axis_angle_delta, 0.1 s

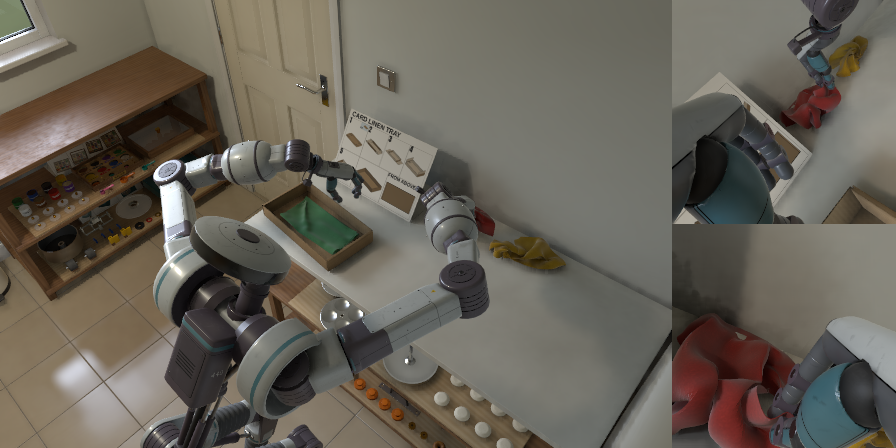R 974 -79 875, 7 -2 -100, 97 -24 8, 0, tips 20 48 154, 30 65 156, 6 61 155. L 723 228 1002, 15 -9 -98, -85 49 -17, 38, tips 21 -29 153, 30 -88 155, 6 -87 155. Base. Camera -260 -816 2293, 47 53 -71, 71 -70 -6

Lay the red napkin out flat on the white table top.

right position: -0.5 -0.5 0.6; rotation: -0.16 0.98 -0.10 0.3; thumb: 0.3 2.0 -0.7; index: -0.1 -1.4 -0.5; middle: 0.0 -0.6 -0.3
left position: 0.0 0.0 0.0; gripper: 3.9; thumb: 0.0 0.0 0.0; index: 0.0 0.0 0.0; middle: 0.0 0.1 0.0
base: 0.0 0.0 0.0
